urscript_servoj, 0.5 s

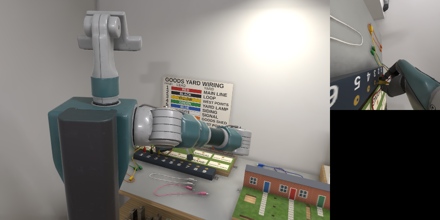R joints 58 53 -79 82 142 -40 -136, 593 -119 65, 60 39 -70, -35 91 20, 1, tips 11 35 124, 16 56 126, 7 45 63, -10 43 55, -22 42 51. Torso joints 728. Camera -616 -199 675, 95 4 -30, 5 -100 2
servoj([1.0060, 0.9178, -1.3787, 1.4391, 2.4846, -0.6924, -2.3739])
rq_move(253)
set_thumb([0.011, 0.035, 0.124])
set_index([0.016, 0.056, 0.126])
set_middle([0.007, 0.045, 0.063])
set_ring([-0.010, 0.043, 0.055])
set_little([-0.022, 0.042, 0.051])
set_torso([0.728])

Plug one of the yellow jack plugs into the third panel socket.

servoj([0.9944, 0.9153, -1.3742, 1.4405, 2.4846, -0.6882, -2.3794])
rq_move(254)
set_thumb([0.014, 0.046, 0.121])
set_index([0.018, 0.045, 0.122])
set_ring([-0.011, 0.044, 0.055])
